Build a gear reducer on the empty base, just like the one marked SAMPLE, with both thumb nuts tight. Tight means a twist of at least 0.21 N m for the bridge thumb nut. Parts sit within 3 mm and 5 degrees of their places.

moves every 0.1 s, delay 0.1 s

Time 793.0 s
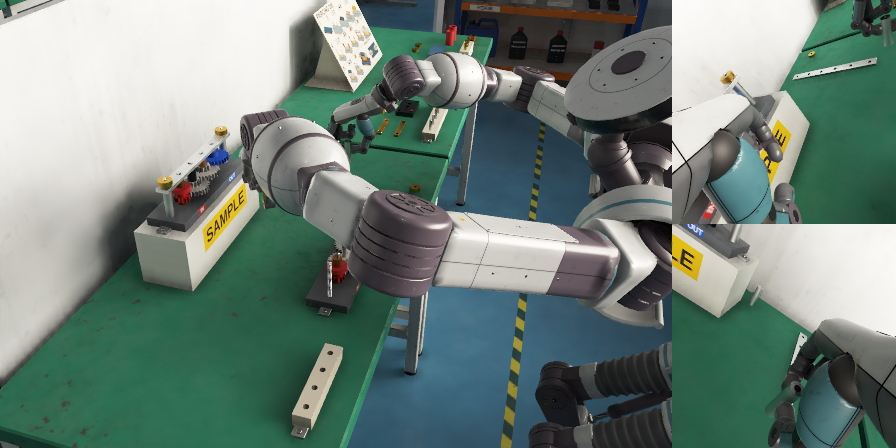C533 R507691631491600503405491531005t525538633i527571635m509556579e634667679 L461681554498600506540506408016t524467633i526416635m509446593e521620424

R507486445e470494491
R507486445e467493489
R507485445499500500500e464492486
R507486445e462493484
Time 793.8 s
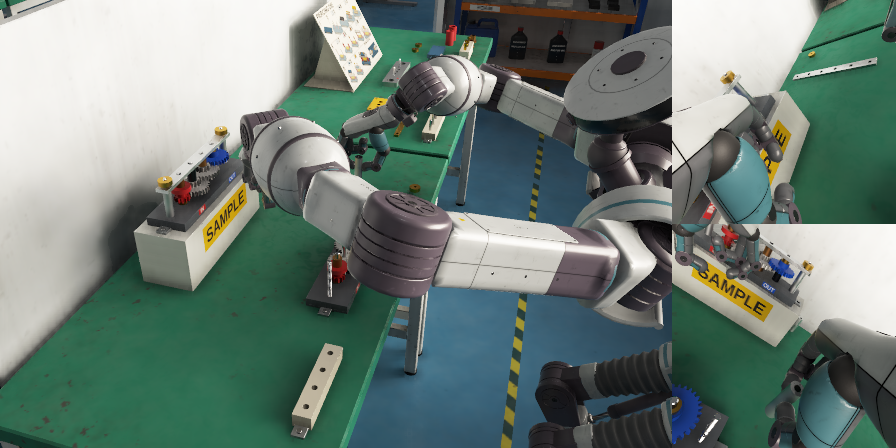C533 R513680587490600502405490531005t525538633i527571635m509556579e607662669 L461681554498600506540506408016t524467633i526416635m509446593e521620424

R503500476
R502503485
R501504492
R500503497
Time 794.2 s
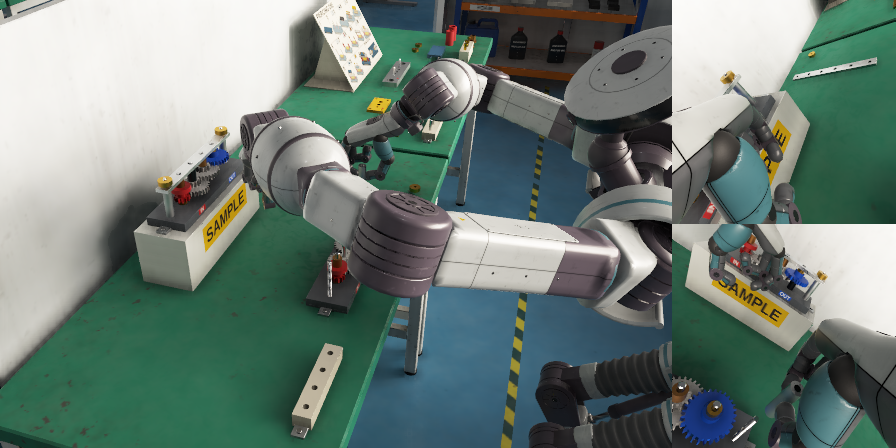C533 R514679576491600502405491531005t525538633i527571635m509556579e599661664 L461681554498600506540506408016t524467633i526416635m509446593e521620424

hold
hold
hold
R502503497
R504505494
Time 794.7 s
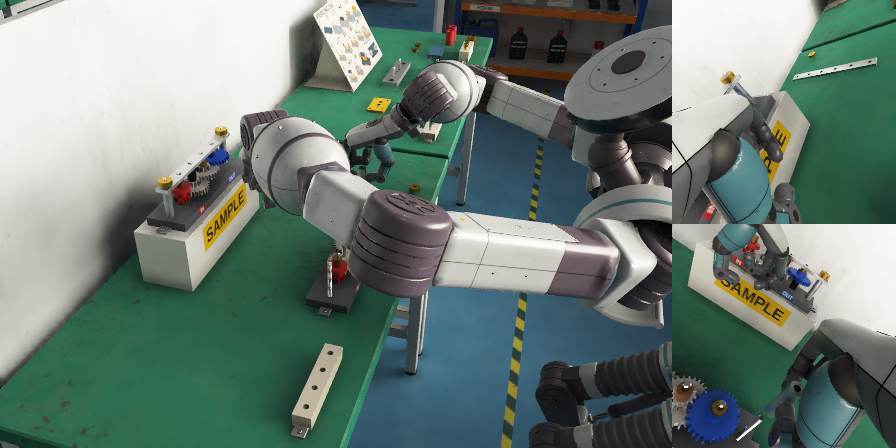C533 R514680575491600502405491531005t525538633i527571635m509556579e598661664 L461681554497600506540506409016t524467633i526416635m509446593e521620424

R503506494
R501504497
R500504500
R500504500
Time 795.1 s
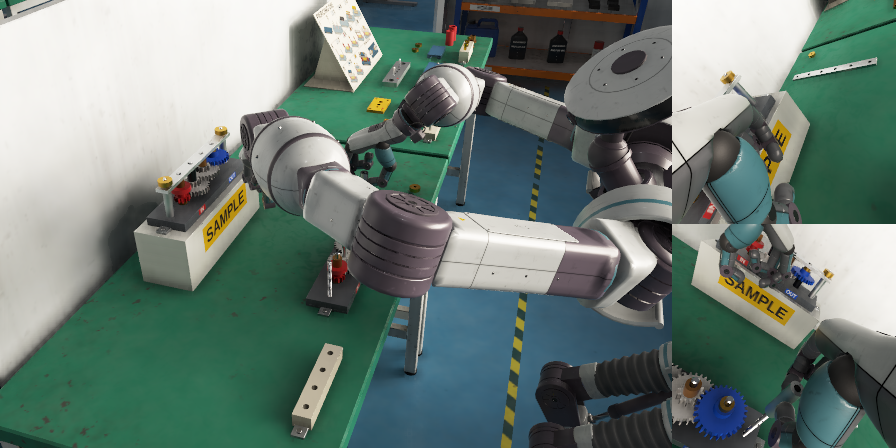C533 R515682573491600502405491531005t525538633i527571635m509556579e597662663 L461681554497600506540506409016t524467633i526416635m509446593e521620424

R500504500
R500504500
R500504500
R500504500
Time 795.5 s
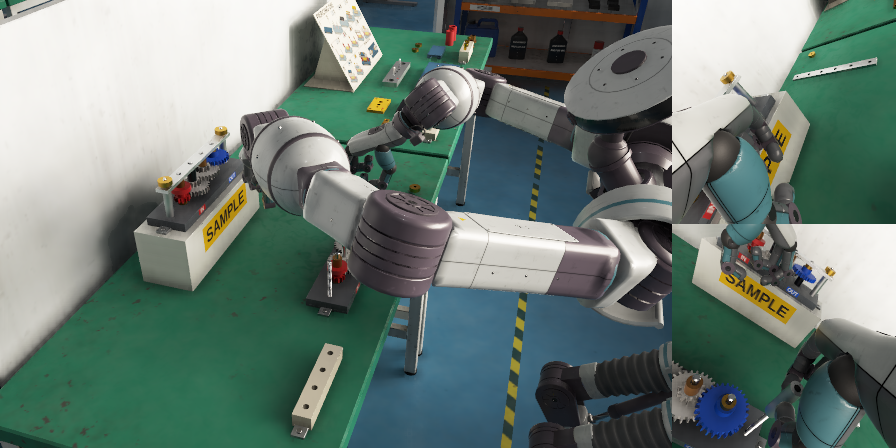C533 R515684574491600502405491531005t525538633i527571635m509556579e598663663 L461681554497600506540506409016t524467633i526416635m509446593e521620424

hold
hold
hold
R500508500
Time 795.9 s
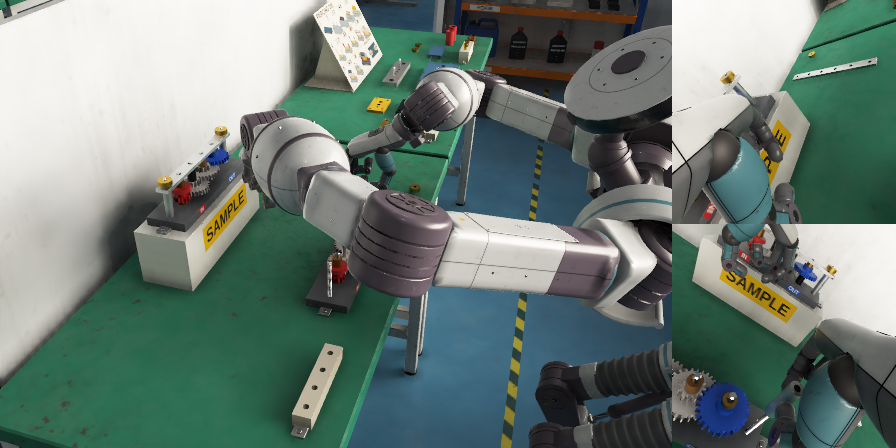C533 R515685574491600502405491531005t525538633i527571635m509556579e598664663 L461681554497600506540506408016t524467633i526416635m509446593e521620424

R500516500
R500526500e505512503
R500530500e505513502
R501531500e506515503
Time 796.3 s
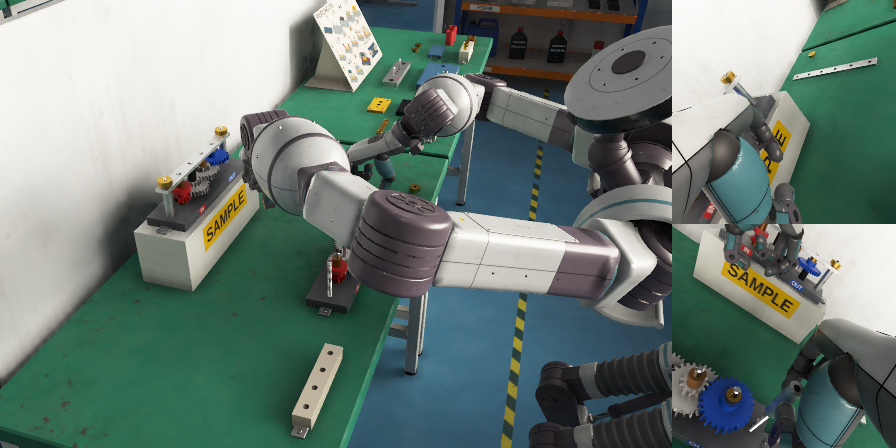C533 R515692574491600502405491531005t524538633i527571635m509556579e599668664 L461681554497600506540506409016t524467633i526416635m509446593e521620424

R501529500e506516503
R500523500t500505499i501494497e504513501
R500516500e503509501
R500510500e502505501
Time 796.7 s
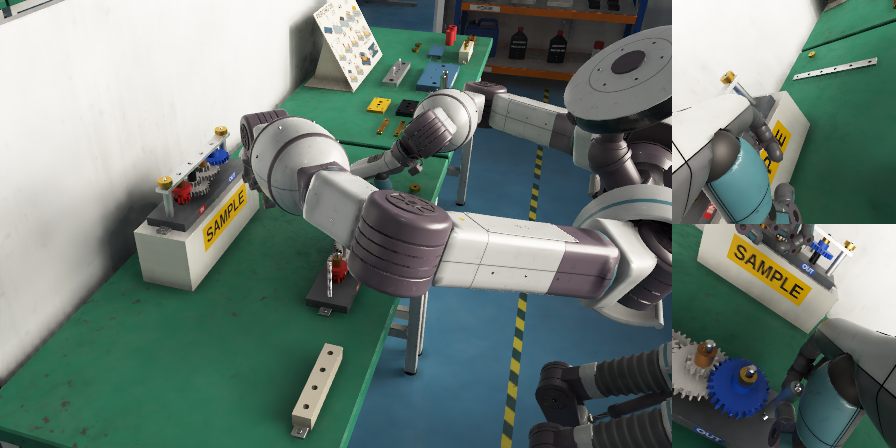C533 R515702574491600502405491531005t524538633i527571635m509556579e600672664 L461681554497600506540506409016t524467633i526416635m509446593e521620424

R500506500
R500504500
R500503500
hold
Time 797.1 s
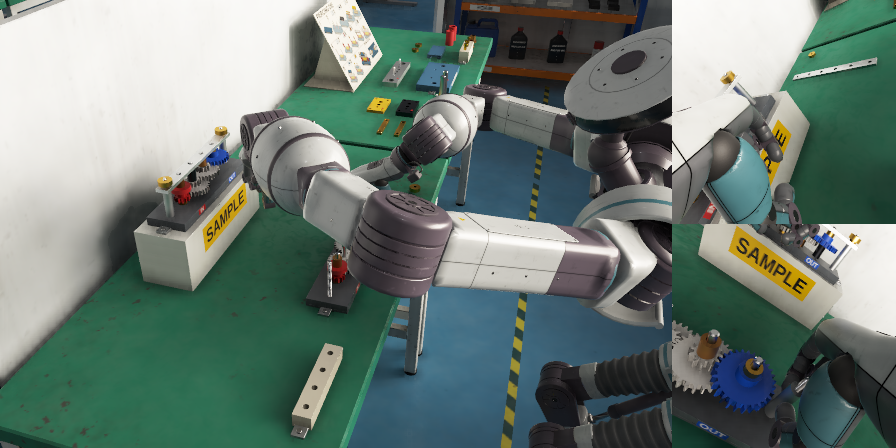C533 R515705574491600502405491531005t524538633i527571635m509556579e601674664 L461681554497600506540506409016t524467633i526416635m509446593e521620424

hold
hold
R500501500t501503499i501497498
Rt501500500i500499500
Rt500499500i500501500
